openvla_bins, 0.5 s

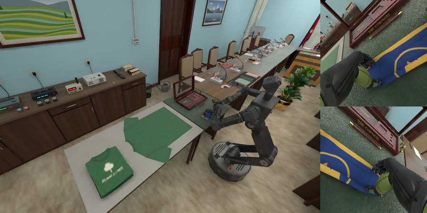R 782 22 1850, -2 79 61, -66 -47 58, 50, tips 15 15 124, 21 80 125, 4 80 125, -13 80 122, -28 82 109. L 610 116 1721, -3 79 61, 66 47 -58, 50, tips 15 -15 124, 21 -81 125, 4 -79 125, -12 -80 121, -28 -82 109. Base. Camera 1147, 4 -78 -62

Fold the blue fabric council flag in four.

130 129 126 128 128 128 159 128 128 128 129 128 128 128 129 129 128 128 128 128 128 128 130 129 127 128 128 128 162 128 127 128 128 125 128 128 126 128 128 128 128 128 128 128 128 128 128
